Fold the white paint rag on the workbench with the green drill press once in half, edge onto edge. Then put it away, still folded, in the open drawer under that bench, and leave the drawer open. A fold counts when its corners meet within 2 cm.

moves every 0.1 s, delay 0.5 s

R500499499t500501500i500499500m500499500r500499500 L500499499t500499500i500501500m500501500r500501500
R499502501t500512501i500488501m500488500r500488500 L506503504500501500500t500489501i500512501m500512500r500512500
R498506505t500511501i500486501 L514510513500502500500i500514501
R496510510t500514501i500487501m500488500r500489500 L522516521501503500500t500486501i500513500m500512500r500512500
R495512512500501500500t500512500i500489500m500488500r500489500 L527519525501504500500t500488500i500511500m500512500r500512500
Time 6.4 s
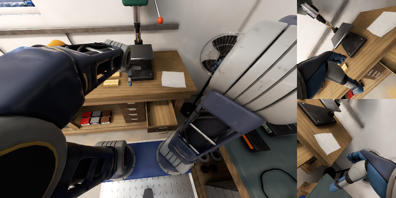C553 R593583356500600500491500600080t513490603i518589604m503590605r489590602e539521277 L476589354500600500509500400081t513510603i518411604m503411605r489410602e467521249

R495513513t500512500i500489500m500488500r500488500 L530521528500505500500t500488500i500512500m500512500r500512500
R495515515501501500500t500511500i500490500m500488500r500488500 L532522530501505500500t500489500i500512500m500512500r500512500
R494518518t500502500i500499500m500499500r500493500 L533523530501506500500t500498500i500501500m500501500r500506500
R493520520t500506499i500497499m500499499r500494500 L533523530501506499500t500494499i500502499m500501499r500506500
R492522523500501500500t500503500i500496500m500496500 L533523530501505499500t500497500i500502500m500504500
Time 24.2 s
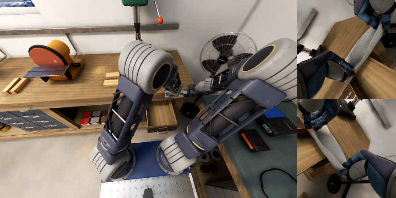C553 R575645370500600500475500597000t513525604i518537604m504536605r489538602e573535296 L539645367500600500494500400000t513474604i518461604m503463605r489462602e500536301

R479525492501501500500e562568483 L476529491
R472531491e547568499 L470534489
R468533490501500500500 L467535488e483515536
R468531489 L469532489e476518540
R471528490 L472529490e473520539
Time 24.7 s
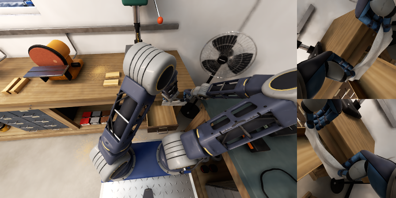C553 R569654366500600498474501597000t513525604i518537604m504536605r489538602e599552286 L533653364500600500494500400000t513474604i518461604m503463605r489462602e502538303

R475524491 L476524491e475520534
R479521492 L479520492e477519529
R485514494 L486513494e484514519
L494505497
hold
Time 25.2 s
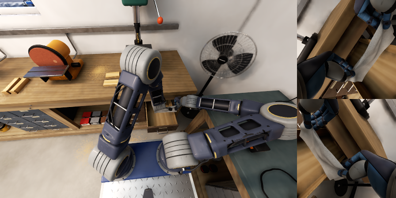C553 R553671361500600500475500597000t513525604i518537604m504537605r489538602e616585290 L517671358500600500494500400000t513474604i518461604m503463605r489462602e492547322

hold
hold
hold
hold
R500500500 L500500500
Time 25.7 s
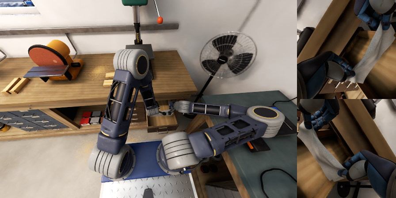C553 R547677359500600500475500597000t513525604i518537604m504537605r489538602e617595295 L511677356500600500494500400000t513474604i518461604m503463605r489462602e485552330

hold
hold
R500499499
hold
hold
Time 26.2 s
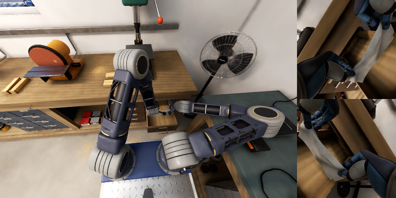C553 R547677359500600499475500597000t513525604i518537604m504537605r489538602e617595295 L511677356500600500494500400000t513474604i518461604m503463605r489462602e485552330

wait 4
Re494484508
Re487467516
Re483461519
Re480463520
Re479467519
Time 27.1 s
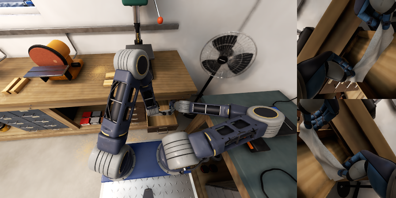C553 R547677359500600499475500597000t513525604i518537604m504537605r489538602e617595295 L511677356500600500494500400000t513474604i518461604m503463605r489462602e485553330

Re478470518
Re477473518
Re476475518
Re476478517
Re482485512
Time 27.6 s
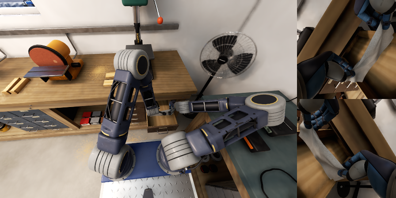C553 R547678359500600500475500597000t513525604i518537604m504537605r489538602e608577304 L511678356500600500494500400000t513474604i518461604m503463605r489462602e486553330

hold
hold
hold
R500509494 L500509494e497511510
R500519488 L500519488e494524520
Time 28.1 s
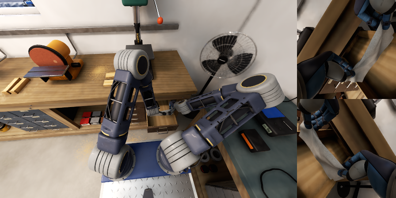C553 R547678360500600500475500597000t513525604i518537604m504537605r489538602e596564312 L511678356500600500494500400000t513474604i518461604m503463605r489462602e486553330

R500526485 L500526485e492534527
R501529484 L501529484e490541530
R501531483 L501531483e488547529
R501531484 L500531484e486550526
R500530491 L500530491e482549523
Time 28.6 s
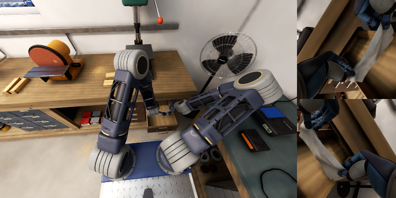C553 R547681358500600500475500597000t513525604i518537604m504537605r489538602e599569313 L511681355500600500494500400000t513474604i518461604m503463605r489462602e484558334

R499529501 L499529501e477547519
R498525511 L498526511e477538513
R498521518 L498521519e483524507
R498518522 L498518523
R498516523 L498517523
